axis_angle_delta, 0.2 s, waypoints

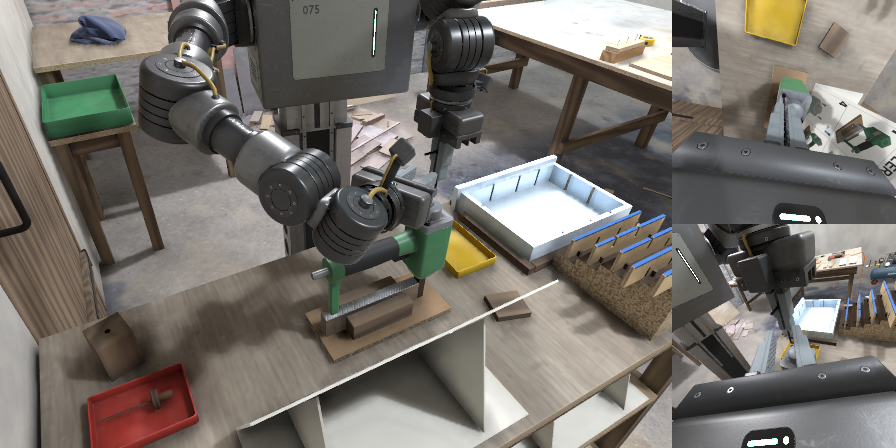R 557 -9 308, -61 78 -17, 79 62 0, 24. L 512 51 282, 0 0 -100, 99 16 0, 3. Base. Camera 1093 -322 687, -75 25 -61, 31 95 1

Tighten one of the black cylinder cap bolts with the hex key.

right position: 0.1 0.1 0.0; rotation: -0.16 -0.53 -0.83 0.2
left position: -0.1 -0.1 -0.2; rotation: 0.00 0.00 1.00 4.5; gripper: 0.0
base: 0.0 0.0 0.0
